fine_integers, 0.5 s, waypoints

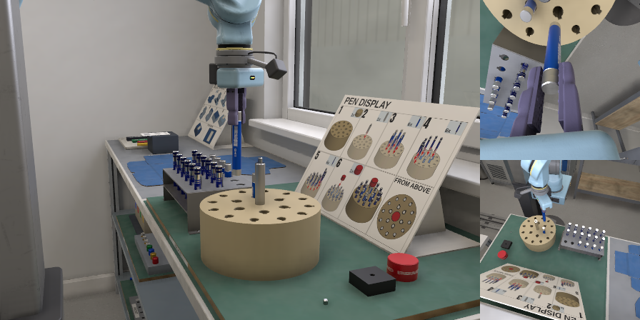R 129 -442 261, 0 0 -100, -65 76 1, 15. Camera -627 -163 350, 92 -35 -20, -36 -93 0
12870,-44191,26117,10801,-29467,-87,1487

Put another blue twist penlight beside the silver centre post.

12154,-44037,22514,12075,-28966,-84,1006
